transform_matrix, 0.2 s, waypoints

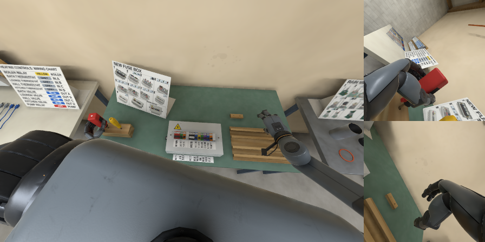R 508 -310 1053, 54 -15 -83, 76 51 40, 60, tips 17 9 124, 27 85 125, 6 85 125, -13 40 67. L 267 569 1008, 97 23 5, 24 -97 -4, 45, tips 21 -14 124, 26 -76 125, 6 -75 125, -15 -74 121. Base. Head 17 63. Camera 111 19 1627, 44 13 -89, 29 -96 0
right matrix: -0.363 0.758 0.542 0.508 0.846 0.512 -0.149 -0.310 -0.391 0.405 -0.827 1.053; gripper: 0.060; thumb: 0.017 0.009 0.124; index: 0.027 0.085 0.125; middle: 0.006 0.085 0.125; ring: -0.013 0.040 0.067
left matrix: -0.036 0.237 0.971 0.267 -0.054 -0.971 0.235 0.569 0.998 -0.044 0.048 1.008; gripper: 0.045; thumb: 0.021 -0.014 0.124; index: 0.026 -0.076 0.125; middle: 0.006 -0.075 0.125; ring: -0.015 -0.074 0.121
base: 0.000 0.000 0.000
head: 0.298 1.098

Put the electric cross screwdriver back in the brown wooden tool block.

right matrix: -0.363 0.758 0.542 0.508 0.846 0.512 -0.149 -0.309 -0.391 0.405 -0.827 1.054; index: 0.027 0.084 0.125; middle: 0.006 0.086 0.125; ring: -0.013 0.040 0.066
left matrix: -0.036 0.225 0.974 0.266 -0.054 -0.973 0.222 0.569 0.998 -0.044 0.048 1.008; gripper: 0.068; thumb: 0.018 -0.003 0.124; index: 0.027 -0.090 0.125; middle: 0.006 -0.090 0.125; ring: -0.016 -0.089 0.121
base: 0.000 0.000 -0.001
